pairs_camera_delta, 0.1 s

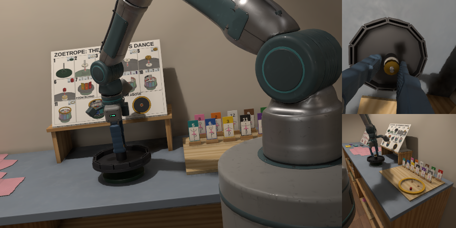R -164 96 1256, 11 92 38, -8 -38 92, 38. Base. Camera 1213, -11 -97 -23

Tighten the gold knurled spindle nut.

position x=-4 y=+0 z=+2 rotation rx=-1.7 ry=-14.5 rz=-3.6 | base forward=+0 left=+0 turn_left=+0.0
